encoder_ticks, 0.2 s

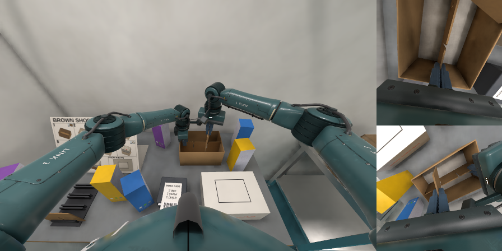R joints 79 21 -84 73 -100 89 -112, 544 -99 217, 0 1 -100, 29 96 1, 2. L joints 76 2 -100 45 -91 70 134, 568 20 106, 1 -5 -100, -100 0 -1, 2. Torso joints 471. Base. Head 0 42. Camera 113 0 646, 74 0 -67, 0 -100 0
2952,2288,1091,2875,915,3059,774,2,2907,2066,912,2557,1009,2849,3574,2,471,0,0,2048,2048,2525

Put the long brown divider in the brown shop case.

2943,2292,1082,2874,912,3045,680,0,2907,2066,913,2557,1009,2849,3574,0,471,0,0,2048,2050,2525
